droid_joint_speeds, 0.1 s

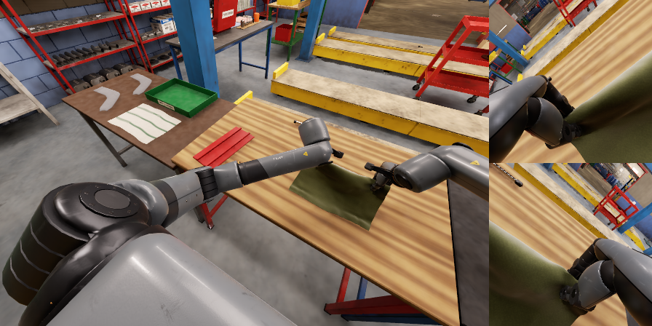R joints 69 59 -76 86 -127 54 -119, 651 -168 96, 2 -1 -100, 100 -9 2, 2, tips 17 33 124, 24 51 125, 6 51 125, -13 48 121. L joints 39 21 -41 87 15 -74 45, 665 53 97, 1 0 -100, -100 9 -2, 1, tips 17 -32 124, 24 -50 125, 6 -48 124, -14 -43 57. Torso joints 750. Base. Camera 117 40 621, 55 34 -76, 52 -85 0

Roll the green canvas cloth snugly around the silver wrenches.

[0.06, -0.05, 0.04, -0.20, 0.14, -0.01, -0.20, 1.00, 0.000, 0.000, 0.000, 0.000, 0.000, 0.000, 0.000, 0.000, 0.000, 0.000, 0.000, 0.000, 0.20, -0.05, 0.06, -0.20, 0.11, -0.01, -0.08, 1.00, 0.000, 0.000, 0.000, 0.000, 0.000, 0.000, 0.000, 0.000, 0.000, 0.000, 0.000, 0.000, 0.001, 0.000, 0.000, 0.00]
